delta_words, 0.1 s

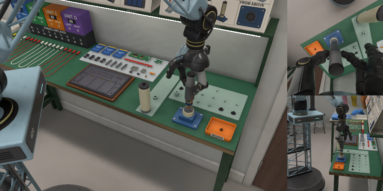R 140 597 723, -2 100 4, -50 -4 87, 31, tips 0 -28 175, 30 98 175, 0 26 177, -30 95 176. Base. Camera 773, -4 66 75, 100 6 0

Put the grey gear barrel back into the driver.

R down 25 tipaway 0 close 15t500526490i500500500m500463483r500500500 B500500500
